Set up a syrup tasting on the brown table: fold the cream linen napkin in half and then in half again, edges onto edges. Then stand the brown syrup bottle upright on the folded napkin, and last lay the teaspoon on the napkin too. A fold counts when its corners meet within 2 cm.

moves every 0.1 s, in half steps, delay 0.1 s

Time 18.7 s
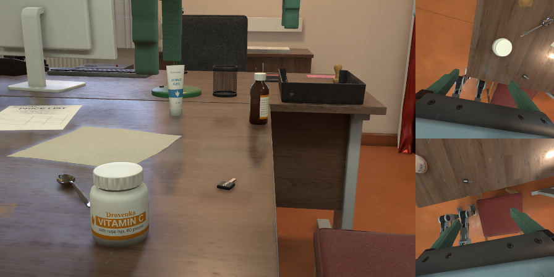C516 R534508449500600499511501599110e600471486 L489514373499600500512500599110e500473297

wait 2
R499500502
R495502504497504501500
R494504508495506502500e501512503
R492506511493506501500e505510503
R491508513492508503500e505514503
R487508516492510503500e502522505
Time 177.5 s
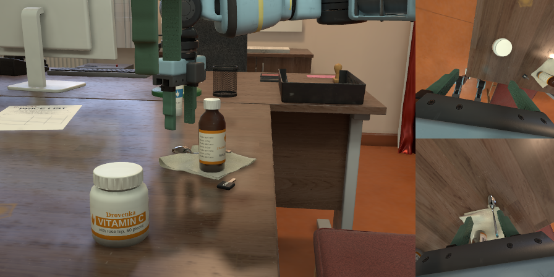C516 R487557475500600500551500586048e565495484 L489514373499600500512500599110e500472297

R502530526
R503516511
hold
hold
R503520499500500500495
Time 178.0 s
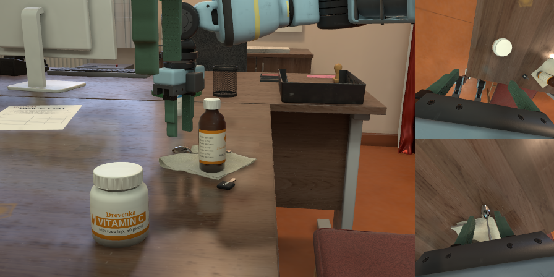C516 R487562480500600500551500586044e564497484 L489514373499600500512500599110e500472297

R504538497
R504540497
R500530500
R500524500
R500518500
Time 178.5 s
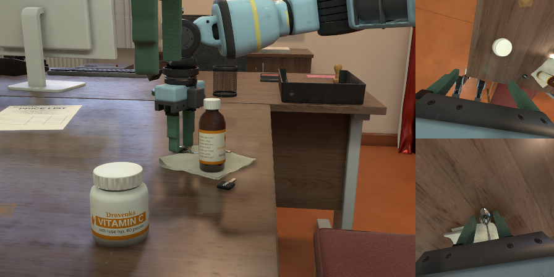C516 R488570480500600500551500586039e564500484 L489514373499600500512500599110e500472297

R500510500
hold
R500502500500500500495
hold
R499502497500500500495
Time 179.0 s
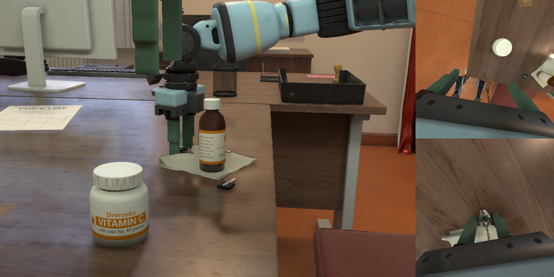C516 R488572480500600500551500586034e564500483 L489514373499600500512500599110e500472297

R499502497500500500495
R499502497499500502495
R500502500499500502495
R500502500500500500500
R500502500500500500495
hold
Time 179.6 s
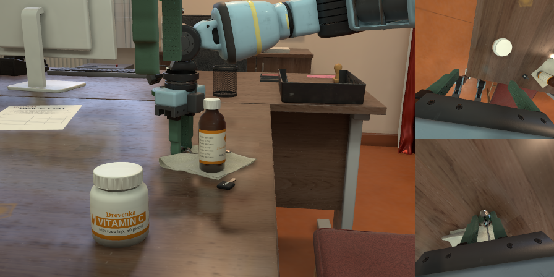C516 R488572480499600500551500586028e564500483 L489514373499600500512500599110e500472297

hold
R499496502
R500492504
R498490508
R497490510
R497492510
R497494510e498492499
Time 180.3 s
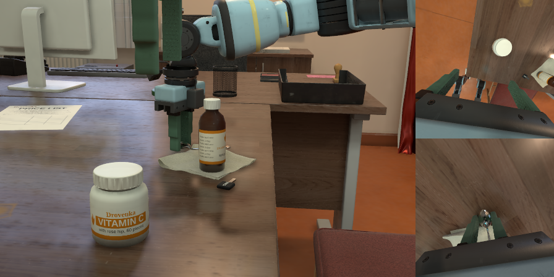C516 R488570482499600500551500586028e564500484 L489514373499600500512500599110e500472297

R498496512e498492499
R496496512
R499498506
hold
hold
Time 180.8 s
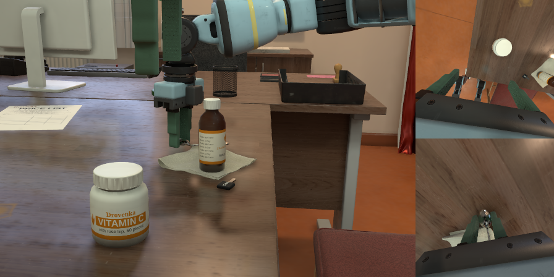C516 R487569484499600500551500586028e563499483 L489514373499600500512500599110e500472297

R499496506
R497492514
R496488516
R495484513
R495478513
R498474512
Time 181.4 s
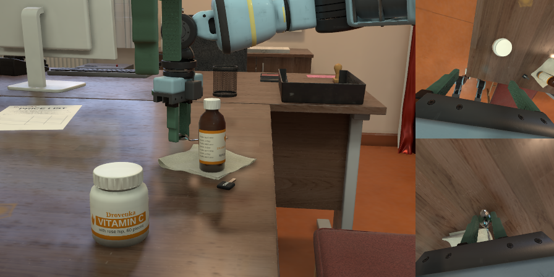C516 R486566487499600500551500586028e563498483 L489514373499600500512500599110e500472297

R498472512
R499474511
R499484506
R499496502
hold
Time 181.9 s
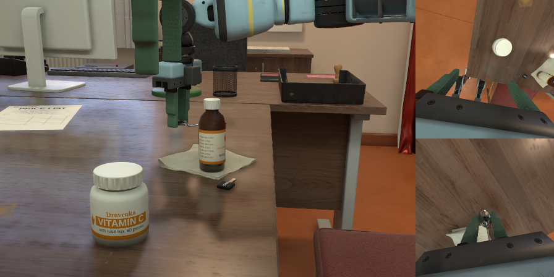C516 R486560490499600500551500586028e563497483 L489514373499600500512500599110e500472297

hold
R515504476495494502500
R530510450491486504500
R537510442488484505500
R536512444488484505500
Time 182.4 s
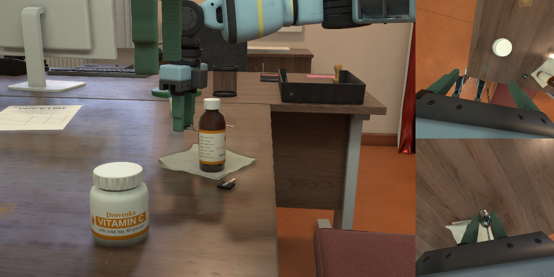C516 R490561483497600496545505589028e567497485 L489514373499600500512500599110e500472297

R528518451489486503500
R519524463492490503500
R508526477
R501528489
R497522496
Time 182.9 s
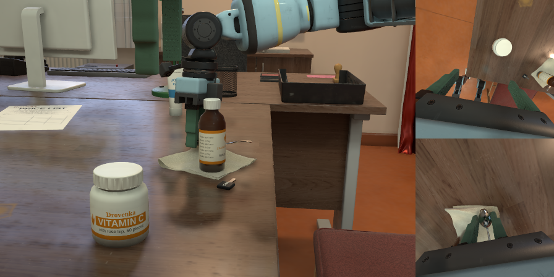C516 R495567473495599489537512592028e574498487 L489514373499600500512500599110e500472297

R498516499500500500514
R500508500
hold
hold
hold
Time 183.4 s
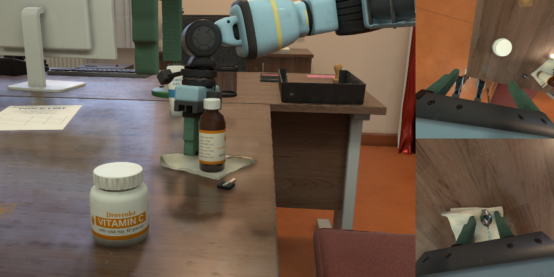C516 R495570473495599489537512592042e573499486 L489514373499600500512500599110e500472297

hold
hold
hold
hold
hold
